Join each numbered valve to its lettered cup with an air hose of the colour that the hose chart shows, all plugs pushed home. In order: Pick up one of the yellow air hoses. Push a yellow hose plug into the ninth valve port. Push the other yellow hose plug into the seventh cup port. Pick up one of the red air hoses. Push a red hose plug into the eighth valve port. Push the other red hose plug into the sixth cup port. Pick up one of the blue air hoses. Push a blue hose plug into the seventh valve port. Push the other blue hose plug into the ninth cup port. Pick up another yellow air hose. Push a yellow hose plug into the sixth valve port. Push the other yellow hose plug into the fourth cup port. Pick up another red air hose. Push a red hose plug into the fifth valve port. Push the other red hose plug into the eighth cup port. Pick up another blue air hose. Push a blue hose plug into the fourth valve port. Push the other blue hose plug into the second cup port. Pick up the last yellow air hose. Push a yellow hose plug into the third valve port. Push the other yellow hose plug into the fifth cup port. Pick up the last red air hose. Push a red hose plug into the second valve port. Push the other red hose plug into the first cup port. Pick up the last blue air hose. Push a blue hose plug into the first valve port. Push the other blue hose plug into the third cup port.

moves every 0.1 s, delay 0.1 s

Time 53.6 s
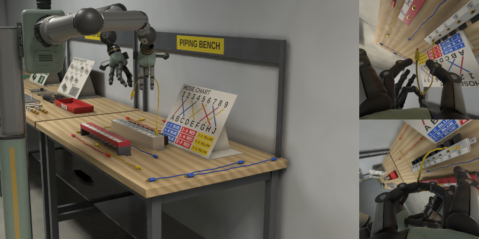C512 R463563806492574566509567426000t500489629i523578645m500505631r477577645e419505700 L442576809538587470539515591028t500524645i523397629m500478647r477397629e420498902

L509511494496512499500
L509511494497508499500
L507510493498504500500t500498500m500502500
L504508494t500495500m500505500
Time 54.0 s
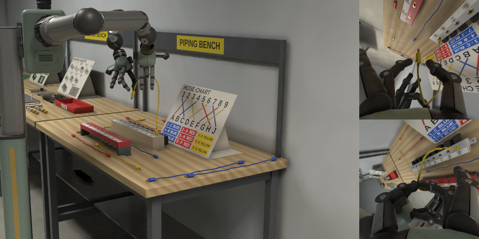C512 R463563807492574566509567426000t500489629i523578645m500505631r477577645e419505700 L447581807533586461552518583028t500524645i523397629m500478647r477397629e420505907

L502505496m500505500
L501502499t500495500m500505500
L499500500t500495500m500505500
Lt500495500m500505500
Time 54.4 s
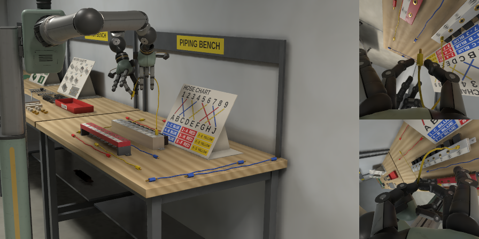C512 R463563806492574566509567426000t500489629i523578645m500505631r477577645e419505700 L449584805532586460553519583019t500519645i523397629m500483647r477397629e421508906

L498499501t500497499m500505498
Lt500489496i500503503m500517493r500503503
Lt500480491i500506505m500529484r500506505
Lt500475486i500506505m500536477r500506505
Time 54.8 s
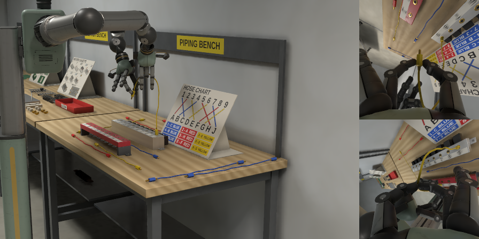C512 R463563807492574566509567426000t500489629i523578645m500505631r477577645e419505700 L449584805532586460553519583008t500515644i523399630m500489645r477399630e421508906

Li500506505m500535478r500506505
Lt500476487i500506505r500506505
Li500506505r500506505
Li500506504r500506504
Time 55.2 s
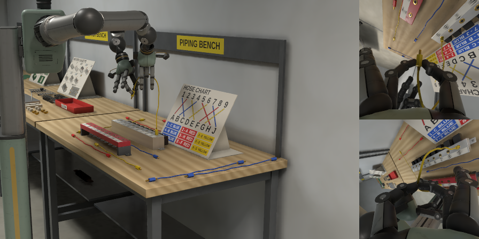C512 R463563806492574566509567426000t500489629i523578645m500505631r477577645e419505700 L449584805532586460553519583006t500513644i523405636m500489645r477405636e421508906

hold
Li500503502r500503502
Rt500501498i500507497m500498497r500507497 Li500504502r500504502
Rt500494500i500514492m500508499r500517491
Rt500490500i500523485m500514499r500522486
